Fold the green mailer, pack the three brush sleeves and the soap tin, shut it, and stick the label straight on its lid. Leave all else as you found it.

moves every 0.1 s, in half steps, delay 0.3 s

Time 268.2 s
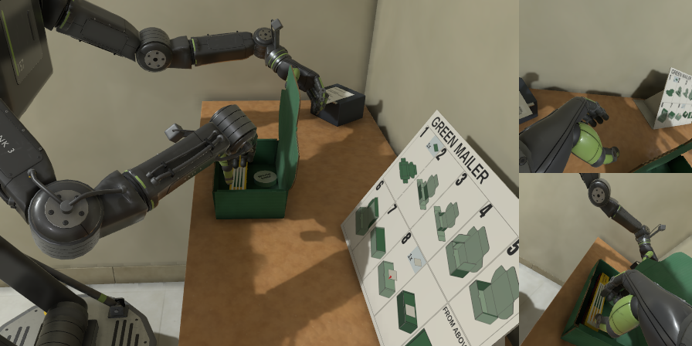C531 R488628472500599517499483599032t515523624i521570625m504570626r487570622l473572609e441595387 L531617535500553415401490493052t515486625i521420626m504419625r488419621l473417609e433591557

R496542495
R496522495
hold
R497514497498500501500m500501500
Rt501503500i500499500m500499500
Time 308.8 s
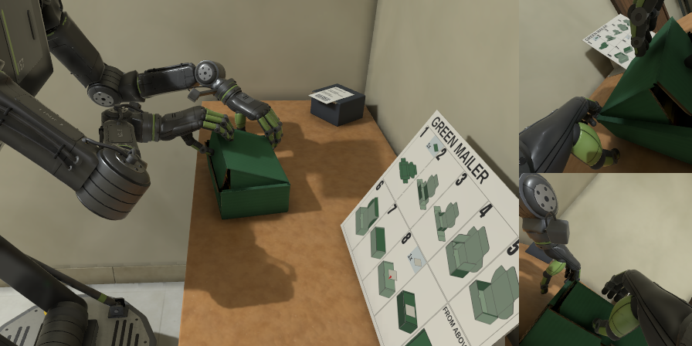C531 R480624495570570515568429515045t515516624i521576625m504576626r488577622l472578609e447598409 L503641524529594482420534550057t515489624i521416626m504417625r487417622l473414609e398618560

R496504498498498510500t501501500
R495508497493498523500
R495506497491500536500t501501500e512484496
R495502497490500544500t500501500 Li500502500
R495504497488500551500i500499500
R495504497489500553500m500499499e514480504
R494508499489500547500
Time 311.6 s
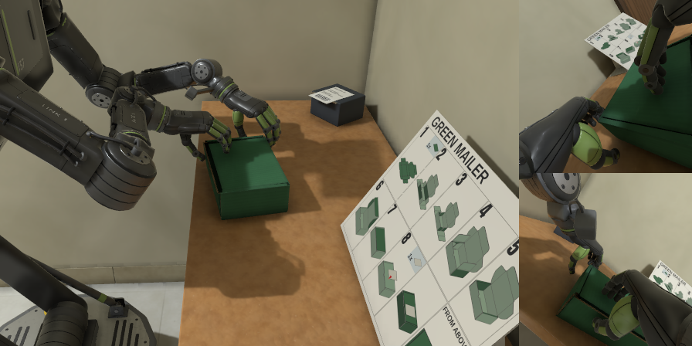C531 R476632500542590510588457521044t515517624i521576625m504576625r488577622l472579609e448597414 L501639524529594483419534547057t515489624i521417626m504417625r487417622l473414609e397619559

R504498499
Rt500507500 Li501504499
Rt500508500
Rt501509500 Li501504499
Rt501510500 Li501504500
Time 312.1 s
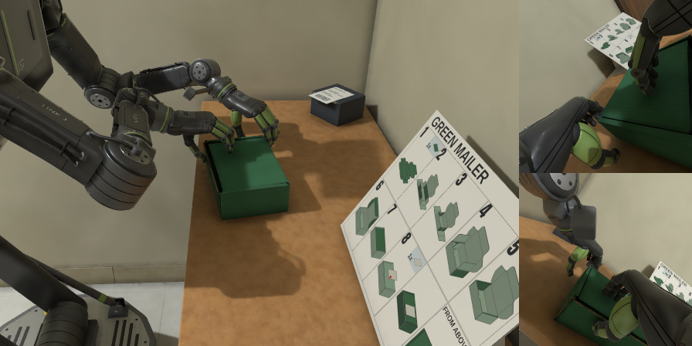C531 R477632500542590510587456521048t515513624i521576625m504576625r488577622l472579609e448596414 L500639524529594483418534547058t515489624i520414625m504417625r487417622l473414609e396620559

Rt501510500
Rt501510499
Rt501510499 Li502504501
Rt502510499
Rt502510499 Li502505501e499494511
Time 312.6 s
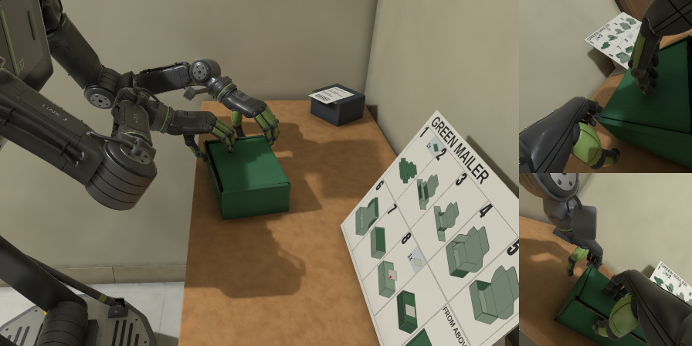C531 R477632500542590510587457521046t514515625i521576625m504576625r488577622l472579609e448596414 L501639524529594483418534547058t515489624i520416625m504417625r487417622l473414609e396620559

Le502480537
L495498494e505466557
Rt502510499 Le509460562
Le511456558
Le513454554
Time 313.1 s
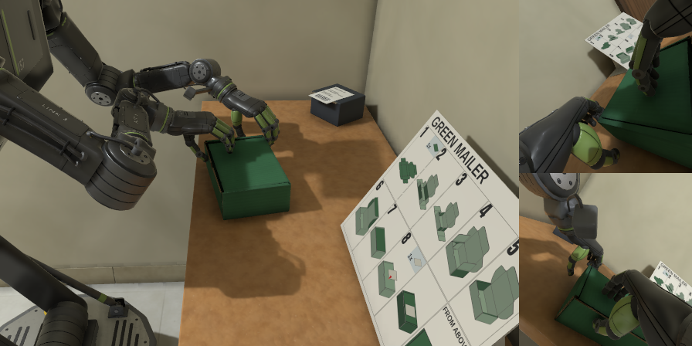C531 R477632500542590510587457521045t514516625i521576625m504576625r488577622l472579609e448596414 L501639524529594483418534546057t515489624i521417626m504417625r487417622l473414609e397618563

Le515452550
Le515452544
Rt503510498 Le517452537
Le518452535
Le520452530
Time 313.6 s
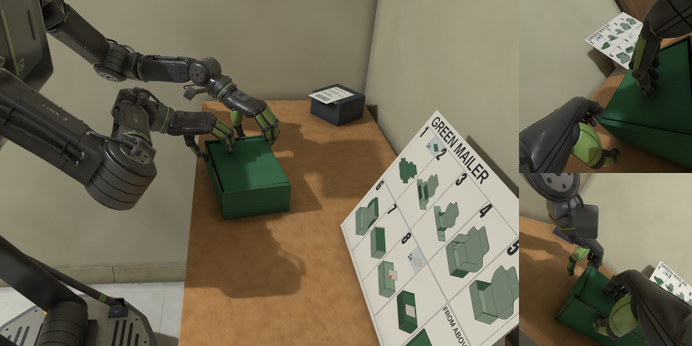C531 R477633500542590510587457521044t514517625i521576625m504576625r488577622l472579609e448596414 L501639524529594483418534547057t515489624i521417626m504417625r487417622l473414609e400606578

R500492497t503505499i500504500m500504500r500504500l500504500 L497494497i502503499e519456523
R489480493500498500500t502504500 L505482506500500500500e515466516
R480462485500496500500t502502500m500504500 L511462520502498499500e507472515
R484438471t500499500 L502436537500496497500i500500501e494462528
R493424459498492501500t499494500 L491424556501492494500i499497500
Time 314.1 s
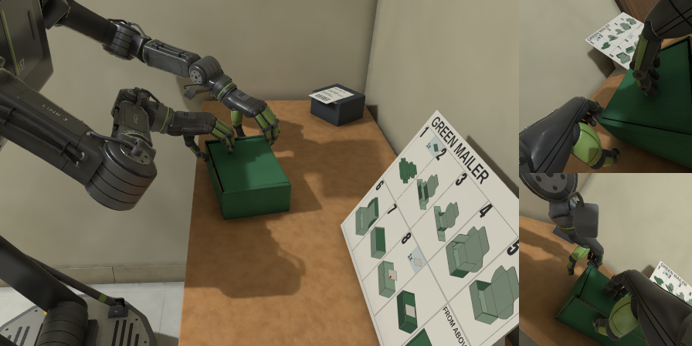C531 R477632500542590510587456521043t515518624i521577625m504577625r488577622l472579609e448596413 L501639524529594483418534547057t515489624i521418626m504417625r487417622l473414609e405594586

R500434449489476506500t498493500 L494440572501476486500i498497500
R506452444483460511500 L503466580501460476500
R507474445480450514500e502422395 L512486578503452469500
R507490448480446516500 L515498575503448466500
R506496451478446518500 L516502577502444465500
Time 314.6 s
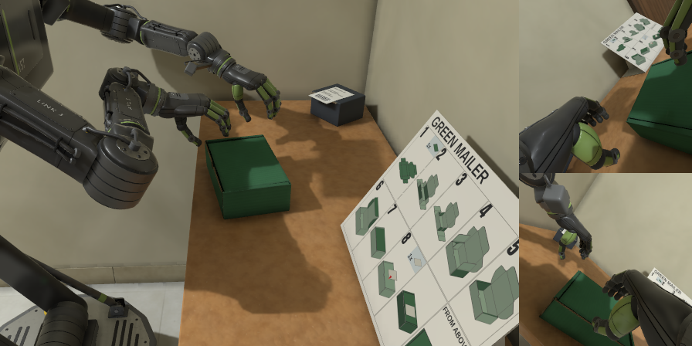C531 R475618492540591511586459531049t516516624i521580625m504581625r488580622l472582609e451588403 L502624537536592487416538539057t515489624i522418625m504417625r487417622l473414609e400586593

R506494454477444516500 L516502580503444466500
R506494454477444516500 L514502581503444466500
R507494455480446516500 L515504578503444466500
R509494457480448516500 L515506575505446468500
R507496458480450516500 L516508570504448471500e529554371
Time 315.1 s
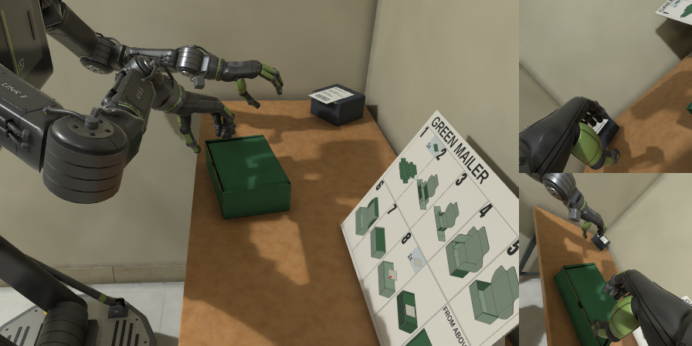C531 R476614478521597506562481576051t515514624i521580625m504581625r488580622l472582609e449568379 L507622560563577512422563500057t515489624i521417625m504417625r487417622l473414609e387607582

R507496458480450516500 L512510560503456475500e538530394
R507496458480448516500 L509508546504464479500e539510437
R502496465483452514500 L505504525503480487500e525500477
R500496474488462510500
R500496487491480505500
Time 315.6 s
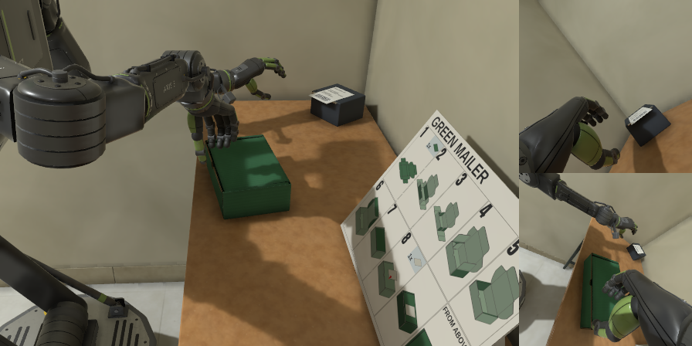C531 R477614466506600494520505598051t515514624i521580625m504581625r488580622l472582609e448553374 L512622581568557546451582470057t515489624i521417625m504417625r487417622l473414609e391624552

R499498496496494501500 L497498497500498500500
R497498500
hold
hold
hold
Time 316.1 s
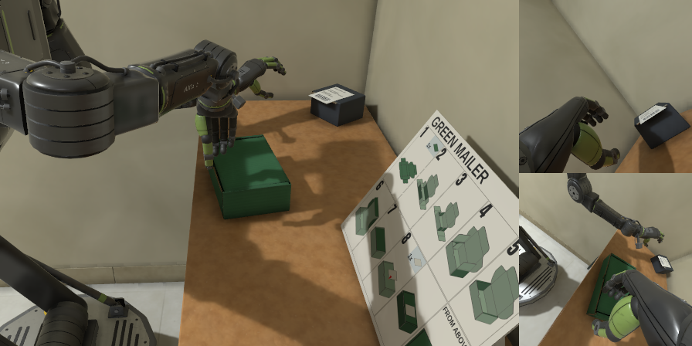C531 R478613460502599484492516598051t515514624i521580625m504581625r488580622l472582609e450552377 L512623585567553552458585467057t515489624i521417625m504417625r487417622l473414609e393624548

R498498501 L498498501
L497498503
R498498501
L498498501
hold
hold
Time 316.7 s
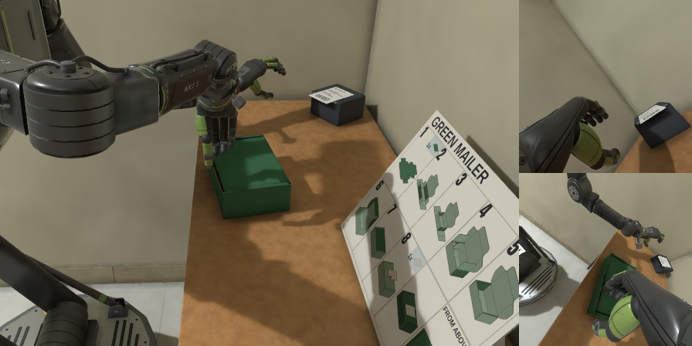C531 R478613460502599484492516598051t515514624i521580625m504581625r488580622l472582609e450552377 L513623585566553553458585467057t515489624i521417625m504417625r487417622l473414609e394624548

B503497500
B512489500
B524478500
B532470500
B535467500
B532471500
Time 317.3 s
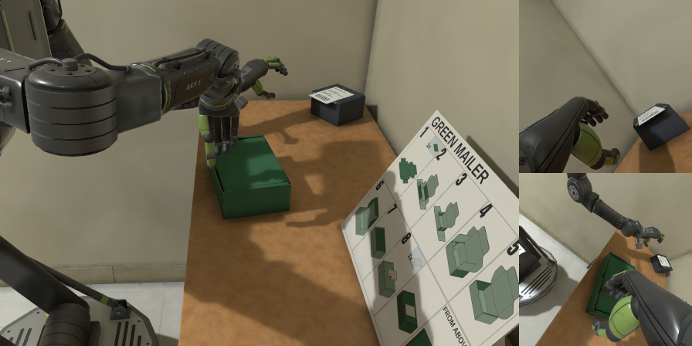C531 R479613459502599484492516598051t515514624i521580625m504581625r488580622l472582609e453552375 L514623584567553552459585467057t515489624i521417625m504417625r487417622l473414609e396624547

B522479500
B510490500
hold
hold
hold
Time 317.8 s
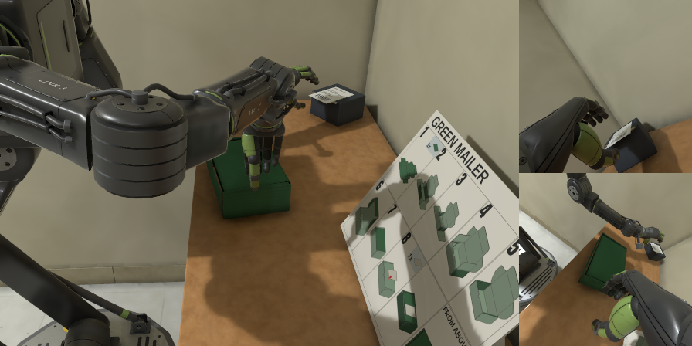C531 R501614443501599485492515599051t515514624i521580625m504581625r488580622l472582609e470552362 L535623568566553553458585468057t515489624i521417625m504417625r487417622l473414609e414624534

hold
hold
hold
hold
hold
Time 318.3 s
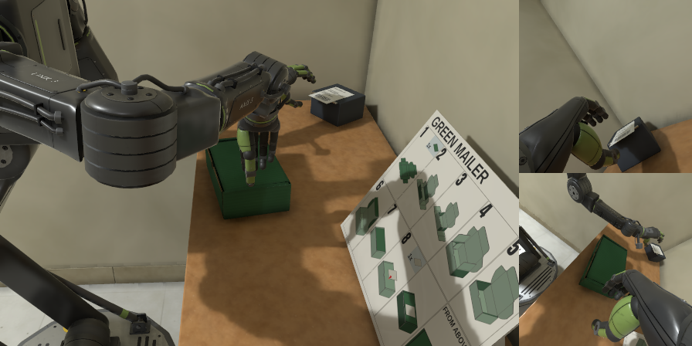C531 R499613445502599484492516598051t515514624i521580625m504581625r488580622l472582609e471552362 L533623570566553553458585467057t515489624i521417625m504417625r487417622l473414609e414624533

hold
L510514512t500495500i500505500m500505500r500505500l500505500
L522530524m500511500
L527534527t500495500i500505500m500505500r500505500l500505500
L527530527t500496500i500505500m500505500r500505500l500505500
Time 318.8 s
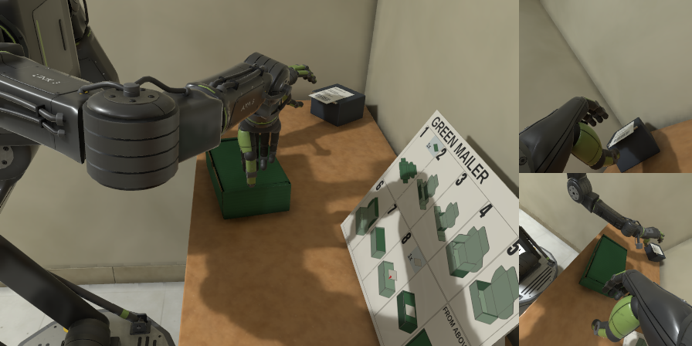C531 R499613445502599484492516598051t515514624i521580625m504581625r488580622l472582609e471552362 L533623570566553553458585467057t515489624i521417625m504417625r487417622l473414609e414624533

L524518527t500496500i500505500m500502500r500505500l500505500
L523506525t500496500i500504500
L525500521t500496500
L524500519t501492499i500503499m500503499
L513498513500498500500t500499500i500501500m499501500
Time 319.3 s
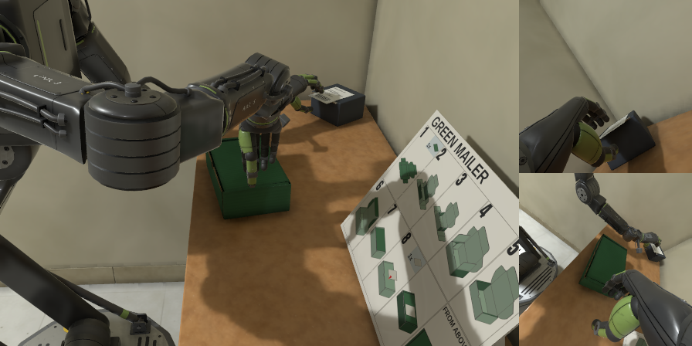C531 R499613445501599484492516598051t515514624i521580625m504581625r488580622l472582609e471552362 L541631577566553553459585467041t515482624i521426625m505426625r487426622l473424609e422620537

Lt501492499i500504500m500503500
L497498500t499503501i500499501m500499501
L497498500m500499500
hold
hold
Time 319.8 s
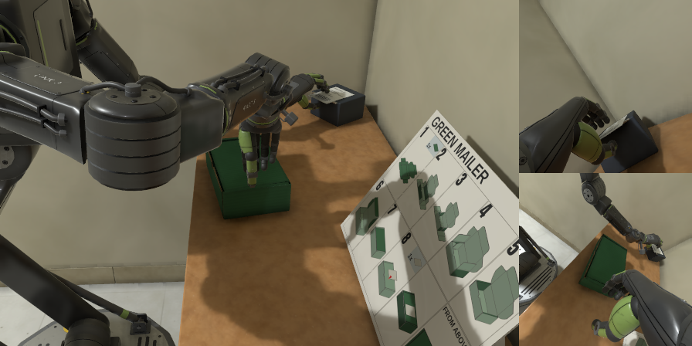C531 R499613445502599484492516598051t515514624i521580625m504581625r488580622l472582609e471552362 L546632581566553553459585467033t515476624i521429625m504429625r487427622l473424609e428617539

hold
Lt500494500i500505500m500505500r500506500l500505500
hold
Lt500494500i500506500r500506500l500505500
Lt500495500i500506500m500505500r500506500l500505500
Lt500495500i500506500m500505500r500506500l500505500
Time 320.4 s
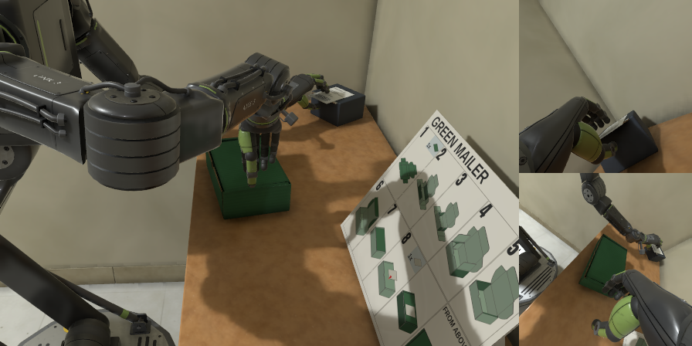C531 R499613445502599484492516598051t515514624i521580625m504581625r488580622l472582609e471552362 L546632581566553553459585467035t515478625i521429626m504428625r487428622l473425609e428617539

Lt500495500i500506500m500505500r500506500l500505500
Lt500495500i500506500m500505500r500506500l500505500
Lt500495500i500506500m500505500r500506500l500505500
Lt500495500i500506500m500505500r500506500l500505500
Lt500495500i500506500m500505500r500506499l500505500
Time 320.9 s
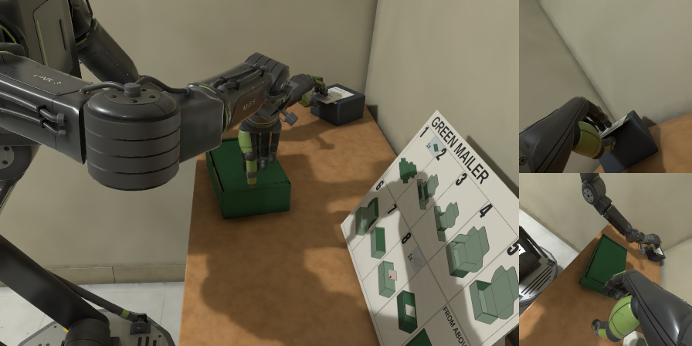C531 R499613445502599484492516598051t515514624i521580625m504581625r488580622l472582609e471552362 L546632581566553553459585467016t515469625i521438626m504437625r487438622l473434609e428617539

Lt500495500i500505500m500505500r500506499l500505500
Lt500498499i500501499m500505500l500505500
Lt500500499m500505500l500505500
Lt501492498i500507498m500501499r501501500l500507500
Lt501486496i500509498m500502498
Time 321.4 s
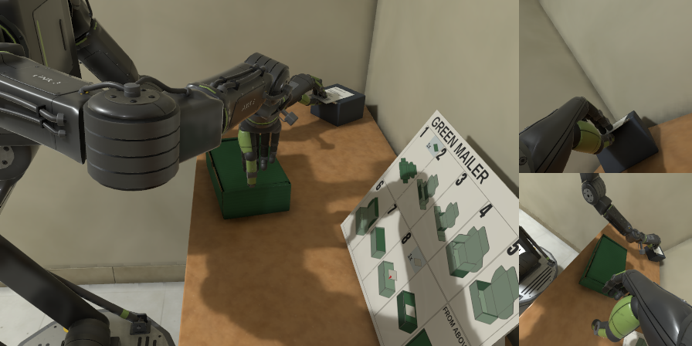C531 R499613445502599484492516598051t515514624i521580625m504581625r488580622l472582609e471552362 L546631581566553553459585467003t515463625i521445627m504444625r487447621l473442609e428617539

Lt502482494i499511497m500503497r501502499
Li499511496m500504498
L501496502t501487495i499512495r500504498
L501480502t501488496
L503464503
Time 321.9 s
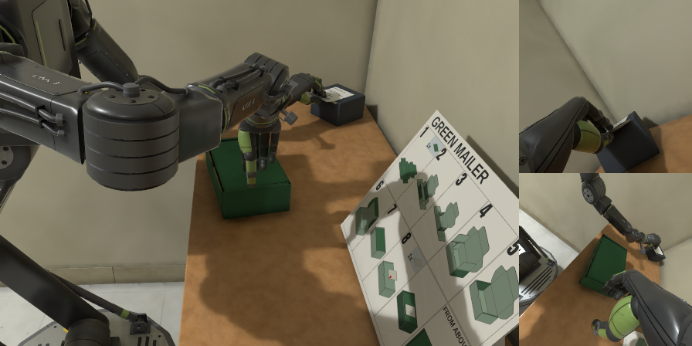C531 R499613445502599484492516598051t515514624i521580625m504581625r488580622l472582609e471552362 L545631581566552554459585467000t515459624i521446626m504445625r488447622l473450609e428617539

L501452502i499509496
L498440501r501500500
L496430498
L495424494
L495422494
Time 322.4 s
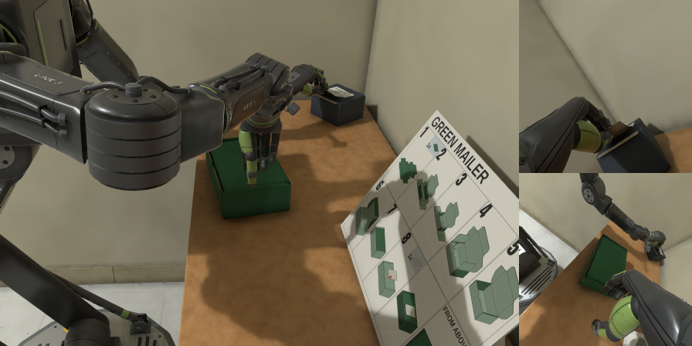C531 R499613445501599484492516598051t515514624i521580625m504581625r488580622l472582609e471552362 L546623581566553553459585467000t515458624i522448625m504446625r488451620l473450609e428617538

L483428488
L463440473
L450454461
L445464457e463518502
L458478467
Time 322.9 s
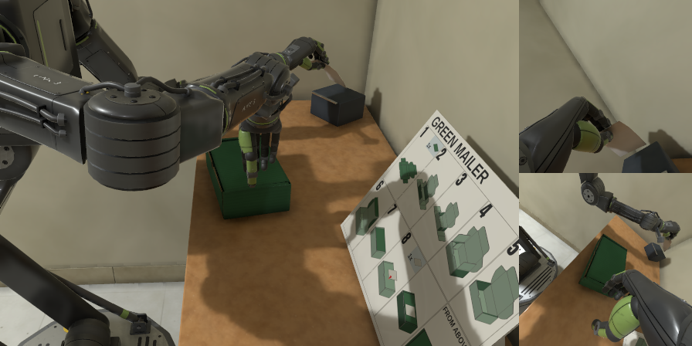C531 R499613445501599484492516598051t515514624i521580625m504581625r488580622l472582609e471552362 L544604579566553553459585467000t515458624i522448625m504446625r489450621l473450609e428617538

L480492485
Lt502489496i498510496m501504498r499499500
hold
hold
L475496476500504500500
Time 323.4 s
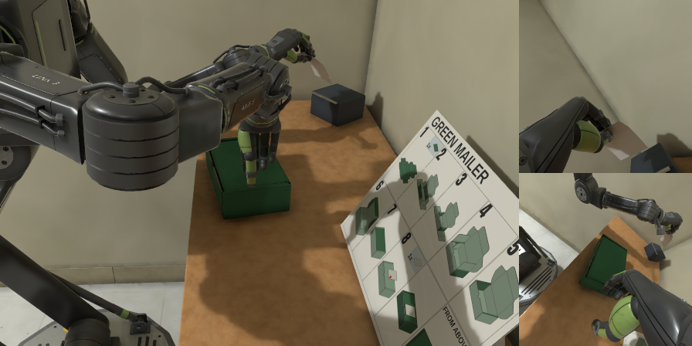C531 R499613445502599484492516598051t515514624i521580625m504581625r488580622l472582609e471552362 L534598571566553553459585467000t515458624i522448625m504446625r488450621l473450609e420621538

L452496451500508500500
L438500437500510500500
L433500431500510500500
L431502427500510500500e436518482
L432502426500510500500e435514483
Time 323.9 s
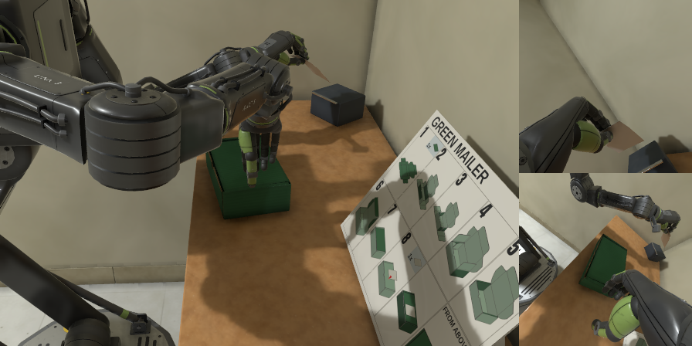C531 R499613445501599484492516598051t515514624i521580625m504581625r488580622l472582609e471552362 L529598566567553551458585468000t515458624i521448625m504446625r488449621l473450609e415623537

L432502426500510500500e434512479
L429502426500510500500e435512473
L434500425500512500500e438508478
L438500424500512500500e446500500
L447502422500512500500e456498500
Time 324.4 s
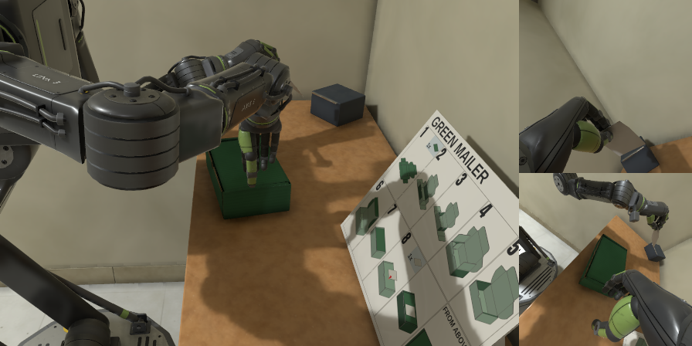C531 R499613445501599484492516598051t515514624i521580625m504581625r488580622l472582609e471552362 L509599544573553544454585473000t515458624i521448625m504446625r488449621l473450609e397628532

L458506420500512500500e466500487
L469506417500512500500e482498497
L476506419500512500500e491500495
L483506421500512500500e498502488
L487506420500512500500e512502493
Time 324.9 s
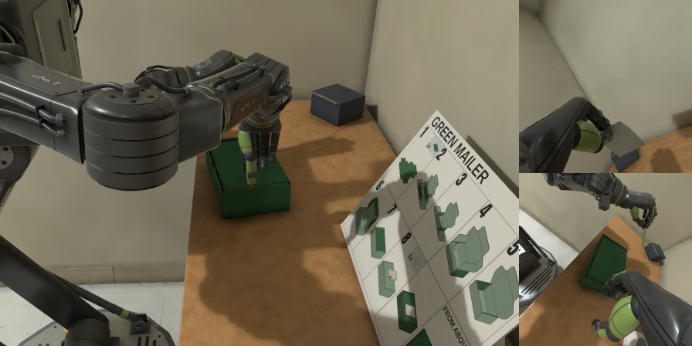C531 R499613445502599484492516598051t515514624i521580625m504581625r488580622l472582609e471552362 L495600522577553535452585478000t515458624i521448625m504446625r488449621l473450609e383629528

L493506421500512500500e522502498
L495508424500512500500e528502500
L496506429500512500500e530502499
L495506440500510500500e534502503
L495502465t503490496e523500507
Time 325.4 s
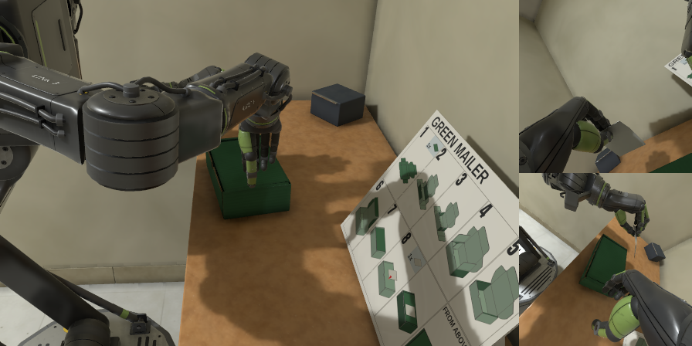C531 R499613445502599484492516598051t515514624i521580625m504581625r488580622l472582609e471552362 L492602500580553527450585483000t515458624i521448625m504446625r488449621l473450609e384629527

L497500490
hold
hold
hold
hold
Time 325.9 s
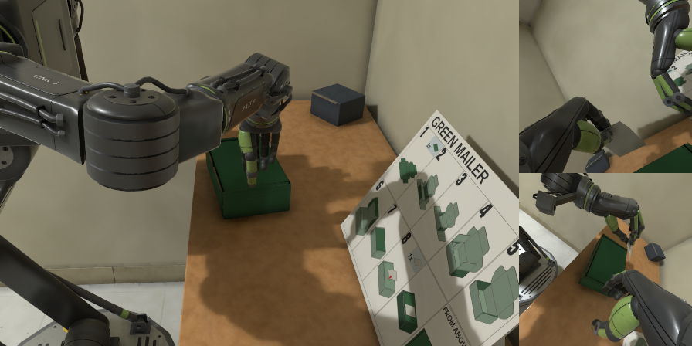C531 R499613445502599484492516598051t515514624i521580625m504581625r488580622l472582609e471552362 L491603489582553523449585486000t515459624i521449625m504447625r488449621l473450609e390629527

L498510501497498500500
L500522503494496499500
L500526503495496497500
L501526502496494498500
L501526502494494499500
L501524502494494499500
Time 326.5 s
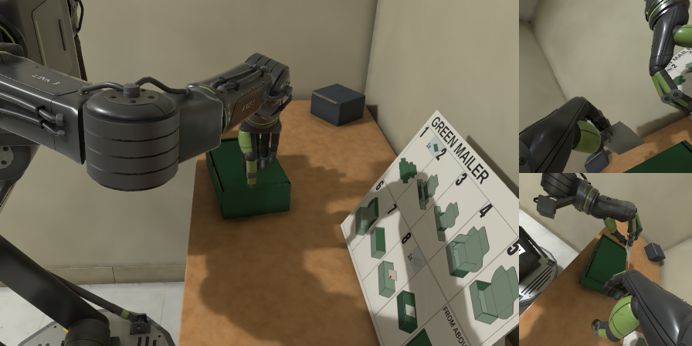C531 R499613445502599484492516598051t515514624i521580625m504581625r488580622l472582609e471552362 L491606489581553523449585484000t515459624i521449625m505447625r488449621l473450609e389629526

L498516501
hold
hold
hold
L500502503
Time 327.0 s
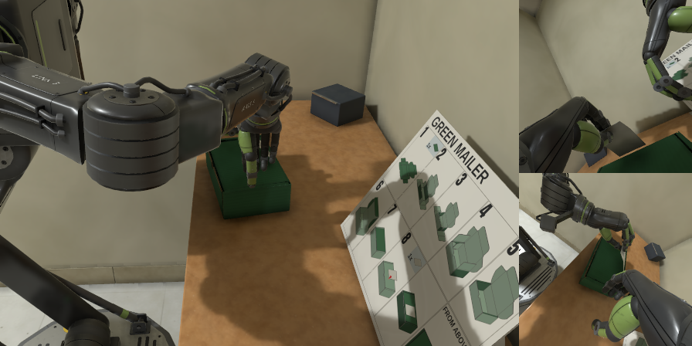C531 R499613445502599484492516598051t515514624i521580625m504581625r488580622l472582609e471552362 L492612490581553525451584478000t515459624i521449625m505447625r488449621l473450609e388630525

L500508503
L498512504
R499498506 L497512503
R505504525 L496510501
R513510544 L494510499502500499500
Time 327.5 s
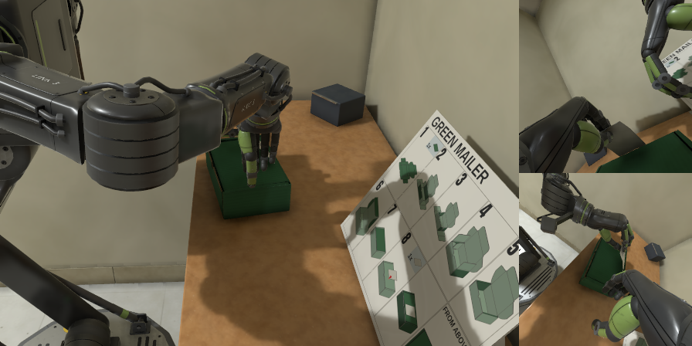C531 R499613445502599484492516598051t515514624i521580625m504581625r488580622l472582609e471552362 L492614490581553525451584478000t515459624i521449625m505447625r488449621l473450609e388629525

R517512556 L489516499
R518512560 L483520498500500497500
R516512561 L480524498502500493500
R517512559500498500500 L481528495502500490500t503489497i499511496m500503499
R515512557e520504559 L483528495502500490500
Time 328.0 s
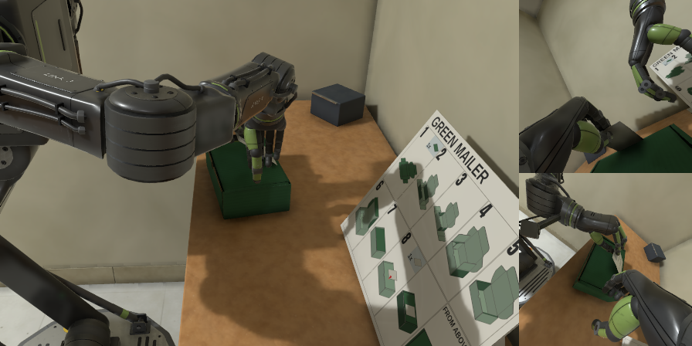C531 R502615453501599484492516598051t515514624i521580625m504581625r488580622l472582609e475554369 L491617490581553525451585479000t515459624i521449625m505447625r488449621l473450609e386629526

R513510551 L486526499501500492500
R510506531 L489520499502500493500
L493512498502500496500
L496504498
hold
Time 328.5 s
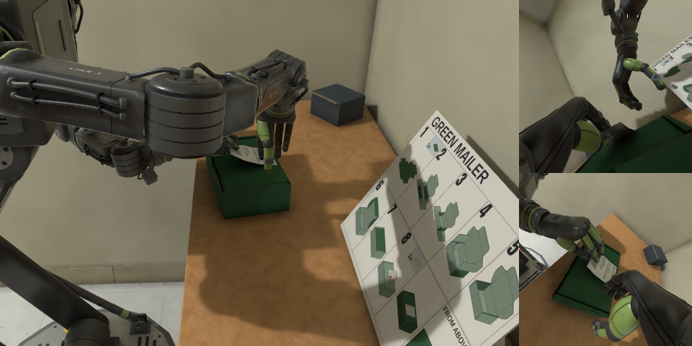C531 R507619468501599484491516598051t515514624i521580625m504581625r488580622l472582609e481556385 L487625489585546526458589480000t515459624i520449625m504447625r488449621l473450609e383629528

hold
hold
R493504529
R490510557
R487516573
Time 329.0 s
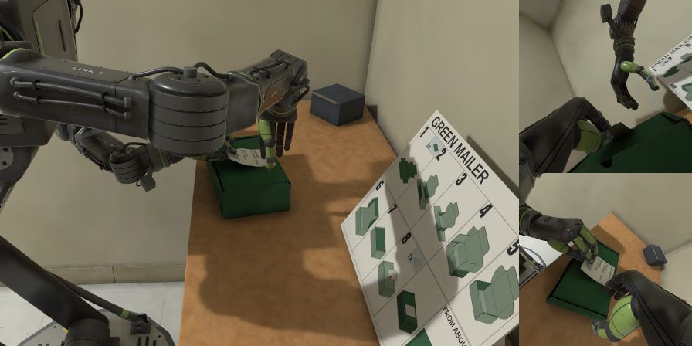C531 R507620469501599484491516598051t515514624i521580625m504581625r488580622l472582609e481556386 L486627489586544526459589481000t515459624i520449625m504447625r488449621l473450609e383629529

R487518570
R489528550
R493536526e499516527
R496530508
R498516501
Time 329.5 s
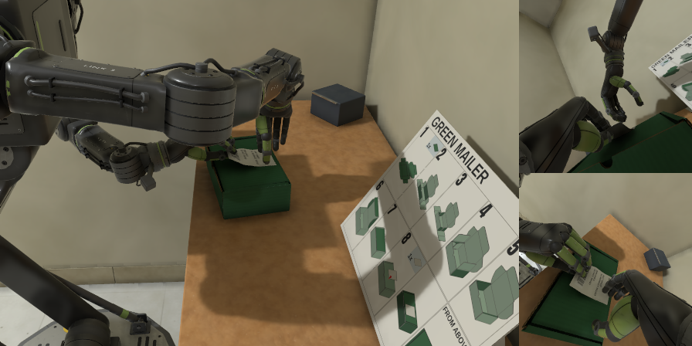C531 R505623483501599484491516598051t515514624i521580625m504581625r488580622l472582609e483559399 L486627489586545526459589481000t515459624i520449625m504447625r488449621l473450609e383629529

R499508498
hold
Ri500502501
Ri500503501m500502501
Lt502491497i500508497m500502499
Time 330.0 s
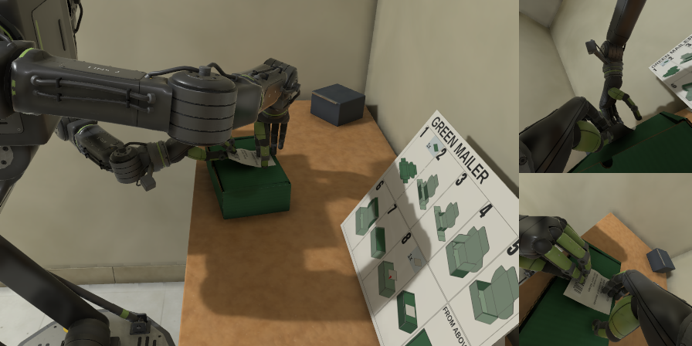C531 R505629487501599485491515598050t515514624i521578625m504579625r488580622l472582609e483562403 L486627489586544526459589481000t515459624i520449625m504447625r488449621l473450609e383629529

Ri500504500 L499496498t501497499i500503499m500501500
Rm500503501 L499494498t500501500i500499500m500499500r500499500l500499500
Ri500505500 L496492498t500503500i500496500m500496500r500496500l500496500
L490494498t500505500i499494500m500494500r500494500l500495500
L478496495t501513499i500488499m500489500r500487501l500484501
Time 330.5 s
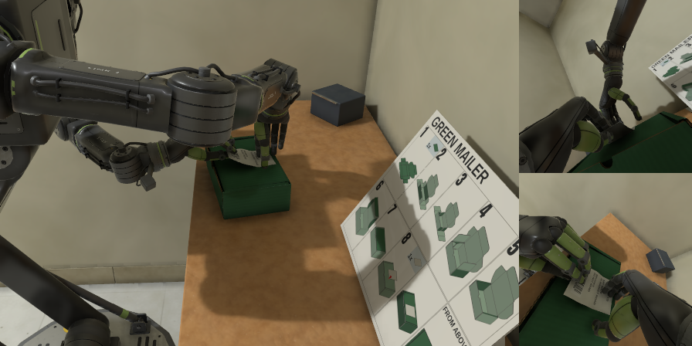C531 R505629487501599485491515598050t515514624i521578625m504579625r488580622l472582609e483562402 L486626489586544526459589481000t515460624i520449626m504447625r488449621l473450609e383629529

Ri499505500 L466496489t501512499i501488500r500489501l500486500
Rm499504501 L457494488t501510498r500492501
L453490489l500496499
L449480500t500501499
Ri499504501m500499500 L449472510r500499500
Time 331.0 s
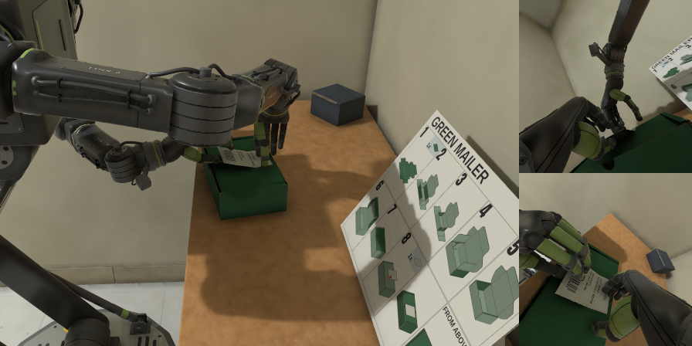C531 R505629487501599485490515598051t515514624i522580625m504579625r488580622l472582609e483562402 L483626488586544526459589481021t515473625i520438625m504437625r487437621l473436610e381628529

L468480511t499498500
Ri499503501m500498500 Lt500497500
L500500500t500497500
Lt500497500
Lt500497501
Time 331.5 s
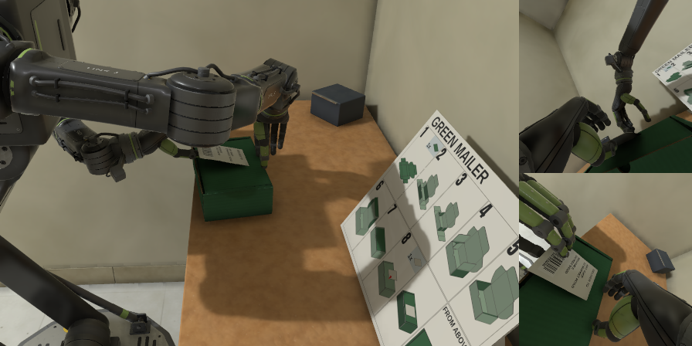C531 R504629487501599485491515598053t515514624i521581625m504582626r488580622l472582609e483562402 L472621489586544526459589481027t515477623i521434625m504435625r487434622l473432609e373626532

L500498500
hold
L503498500t499499500
hold
hold
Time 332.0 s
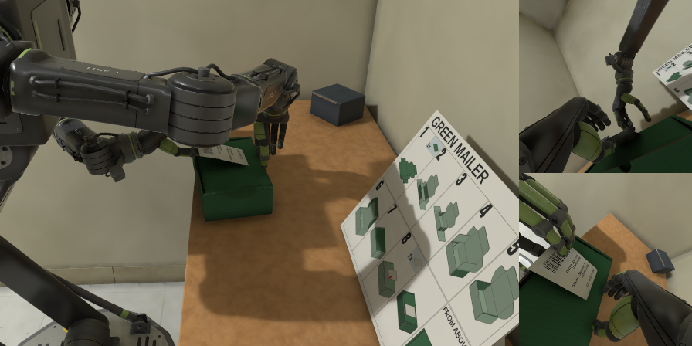C531 R504629487501599486491514599052t515514624i521580626m504581626r488580622l472582609e483562402 L472621489586544526459589481023t515473624i521434625m504435625r487434622l473432609e372626532

hold
R501486494 L497504500500502500500i500505500m500504500r500506500l500504500
R500466490 L494508499500506500500t500501500
R493458475499502498500i500499500 L494506499i500506500m500504500r500506500l500504500
R486468457i501497500 Li500506500m500504500r500506500l500504500
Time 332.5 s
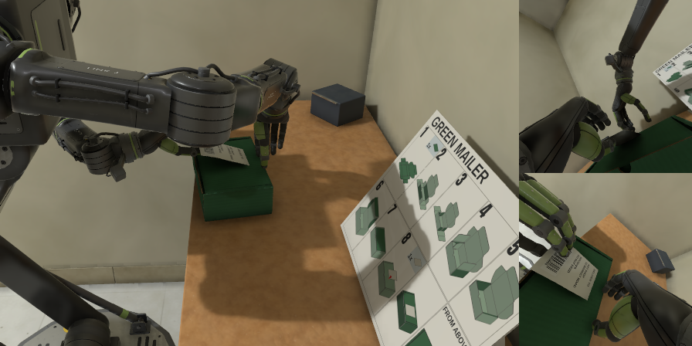C531 R504629487501599486491514599052t515514624i521580626m504581626r488580622l472582609e483562402 L472621489586544526459589481022t515472624i521434625m504435625r487434622l473432609e373626532

R489482465 Li500506500m500504500r500506500l499504500
Li500506500m500504500r500506500l500504500
Ri500499499 Li500506500m500504500r500506500l500504500
Li500505499m500504500l500504500
Li500504499m500505500l500504500
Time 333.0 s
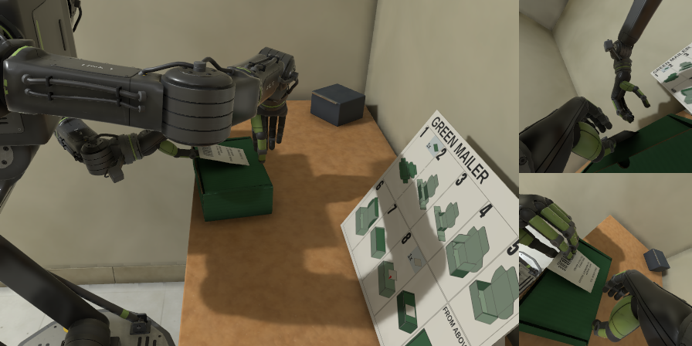C531 R503622480502599484492516598052t515514624i521581626m504581626r488580622l472582609e483558395 L471623488586544524459589482016t514473624i521443626m504441625r487443622l473439609e372626534

R497496500 Lm500505500l500504500
L496498498t501495500m500499500r500503500l500506500
R499494498 L496498498t501491498i500503499m500499499l500505500
R499496498 Lt501486497i500505498m500500499
Lt501488497i500506498m500502499
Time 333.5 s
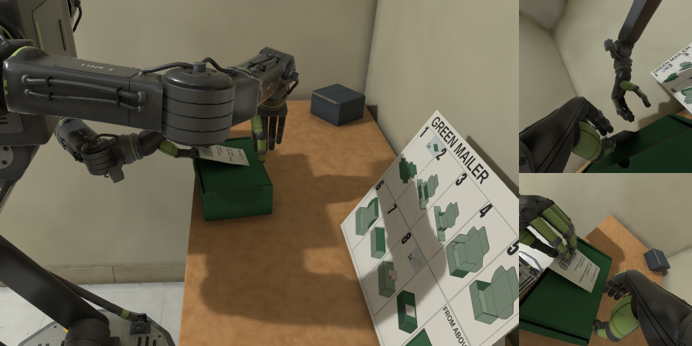C531 R503622481501599484491516598052t515514624i521580625m504581626r488580622l472582609e483558395 L472623489586544524459589482009t514473624i521449625m504447625r487449622l473444609e372626534

Lt501490497i499506498m500503499r500502499l500502500
Li499507498m500504499
Li499508497
Lt501491497
Lt501490497i499508496
